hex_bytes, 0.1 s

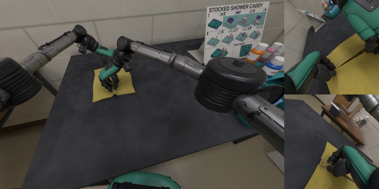R -158 371 354, -1 100 0, -97 -1 -25, 4, tips 14 33 125, 24 51 125, 3 52 126, -13 50 123, -27 49 109. L -187 368 523, 1 100 1, -97 2 -24, 1, tips 15 -35 125, 21 -51 126, 4 -50 126, -13 -47 121, -28 -49 109. Base. Head 6 37. Camera 389, -2 76 65, 100 2 0

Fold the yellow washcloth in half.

800800800800800800FFF80680E8068077F1807800800800800800800800800800800800800800800800FFF80080080080080080080080D7FA800800800800800800800800800800800
